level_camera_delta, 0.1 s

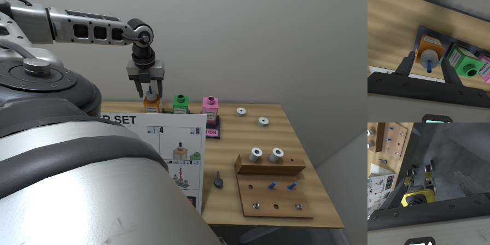R 291 131 -64, 0 100 0, 62 0 -78, 110. L -121 390 484, 0 100 0, 100 0 0, 60. Base. Head 52 49. Camera 535, 0 75 66, 100 0 0

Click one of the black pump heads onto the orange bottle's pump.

R500500500 L500471500500500500500 B500500500 E499500
